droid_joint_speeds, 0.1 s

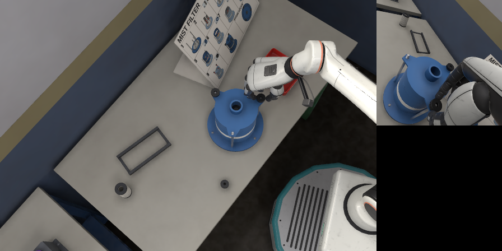R joints 40 -4 112 19 61 -84, 504 -225 1053, 0 0 -100, 99 17 0, 15, tips 21 40 177, 21 90 179, 9 62 105, -14 57 94, -30 55 85. Torso joints 461. Camera 474 298 2308, 18 -27 -95, -95 -29 -9

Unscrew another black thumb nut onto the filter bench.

[0.00, 0.00, 0.00, 0.00, 0.00, 0.00, 0.95, 0.000, 0.011, 0.000, 0.002, -0.016, 0.001, 0.000, 0.000, 0.000, 0.000, 0.000, 0.000, 0.000, 0.000, 0.000, 0.000]
